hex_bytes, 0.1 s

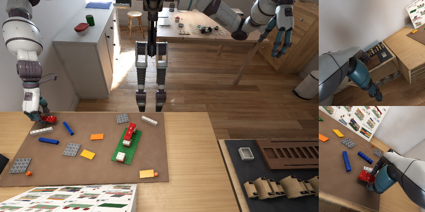R -571 691 502, 0 100 0, -2 0 -100, 13, tips 21 35 153, 23 82 155, 9 54 86. L 551 336 721, 0 100 0, -6 0 100, 119, tips 21 13 152, 30 -130 154, 6 -130 154. Base. Camera 748, 4 74 67, 100 -6 0

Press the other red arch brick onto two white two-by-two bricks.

9078807BD7FE7E673DFFF800800800800800800800800800800800800800800800000800800800800800800800800800800800800
